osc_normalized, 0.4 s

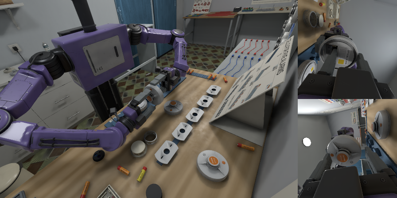R 438 -28 126, -5 99 13, -1 13 -99, 90. L 436 14 161, 5 -100 1, 0 1 100, 53. Base. Camera 770 -317 485, -59 51 -62, 72 68 -13

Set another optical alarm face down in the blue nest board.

[0.035, -0.180, -0.013, -0.106, 0.062, -0.059, -0.98, -0.006, 0.004, 0.002, 0.018, 0.019, 0.021, 0.06, 0.000, 0.000, 0.000]
